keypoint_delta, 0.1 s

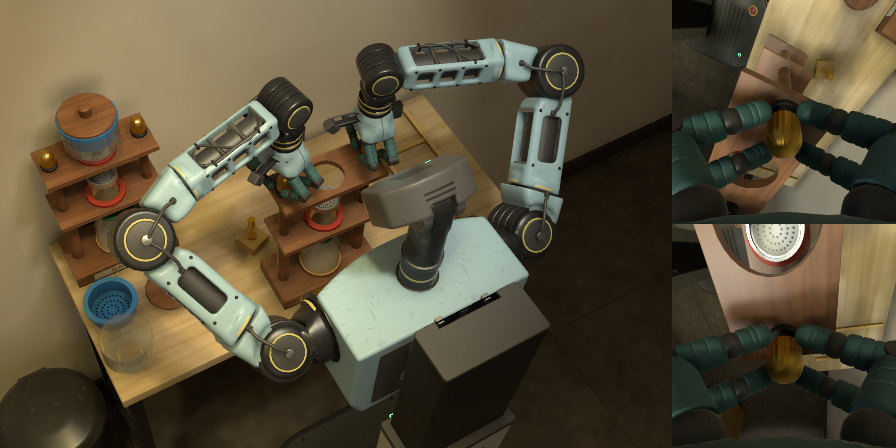R 131 1334 1045, 0 100 0, -39 0 92, 15, tips 19 -16 109, 19 15 109, -19 16 109, -19 -16 109. L -18 1334 964, 0 100 -1, -82 1 57, 16, tips 19 16 109, 19 -16 109, -19 -16 109, -19 16 109. Camera 1671, 5 83 56, 100 -6 0

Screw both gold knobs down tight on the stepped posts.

R500500500522501515478501486t500500500i500500500m500500500r500499500 L499499500491501476512501525t500500500i500500500m500500500r500500500
